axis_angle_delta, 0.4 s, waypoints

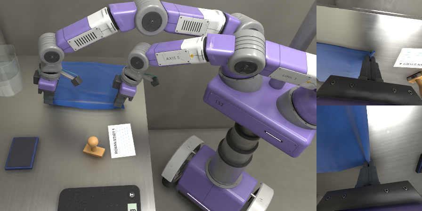R 536 -578 27, 15 -15 -98, 75 66 1, 4. L 380 -397 27, 20 -24 -95, 75 66 -1, 4. Camera 843 63 762, -56 -35 -75, -63 77 11

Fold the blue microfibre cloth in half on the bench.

right position: -2.9 -2.0 5.8; rotation: 0.47 -0.86 0.21 3.8; gripper: 0.4
left position: -2.7 -2.0 5.7; rotation: -0.94 0.23 -0.25 3.6; gripper: 0.4
